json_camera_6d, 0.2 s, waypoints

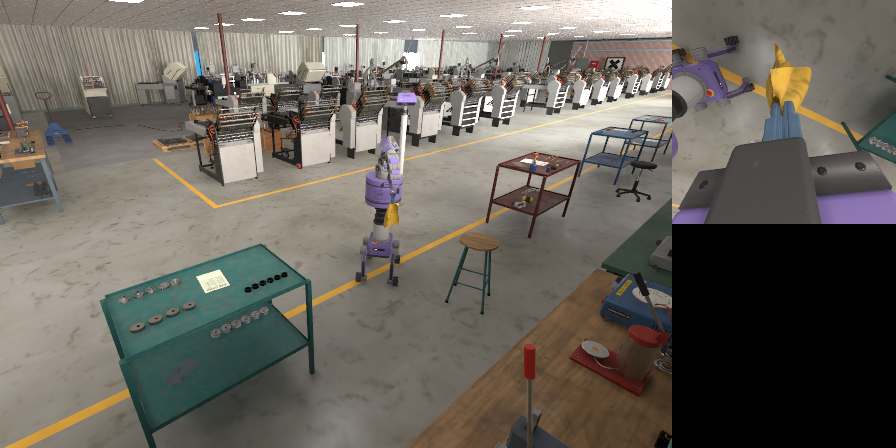R 442 -169 2745, 1 90 43, -21 42 -88, 2. Base. Camera 1256, 0 -90 -43
{"arm": {"position": [0.442, -0.169, 2.745], "rotation": [0.977, 0.079, -0.199, -0.214, 0.422, -0.881], "gripper": 0.002}, "base": [0.000, 0.000, 0.000]}

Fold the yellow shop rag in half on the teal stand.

{"arm": {"position": [0.442, -0.170, 2.746], "rotation": [0.977, 0.080, -0.196, -0.212, 0.420, -0.883], "gripper": 0.000}, "base": [-0.017, 0.015, 0.013]}
